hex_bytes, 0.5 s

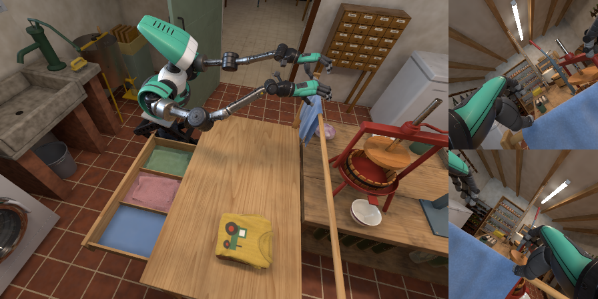R 424 512 724, 74 67 -3, 67 -74 -8, 50, tips 15 15 125, 21 79 126, 4 79 125, -13 80 122, -28 82 109. L 489 503 910, 68 67 -29, -64 74 22, 50, tips 15 -14 124, 21 -79 125, 4 -79 125, -12 -80 121, -28 -82 109. Base. Camera 1732, 4 76 64, 100 -5 0

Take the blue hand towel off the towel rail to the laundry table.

7E27BC90B8008008007AA8008008008008008008008008008008008008008008007E484990480A8017FD7BC800800800800800800800800800800800800800800800800800800
